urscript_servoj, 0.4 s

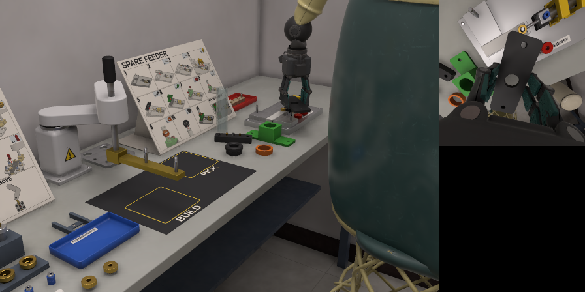R joints 155 33 -20 125 -47 -26 -124, 514 -500 954, -1 0 -100, -71 -70 1, 55. Torso joints 684. Base. Camera -132 960 1449, 50 -78 -38, -84 -54 0
servoj([2.7043, 0.5751, -0.3491, 2.1839, -0.8232, -0.4571, -2.1630])
rq_move(129)
set_torso([0.684])
set_base([0.000, 0.000, 0.0000])

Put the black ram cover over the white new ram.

servoj([2.6538, 0.7392, -0.1465, 2.0492, -1.0063, -0.6597, -2.6933])
rq_move(155)
set_base([0.000, 0.000, -0.0001])
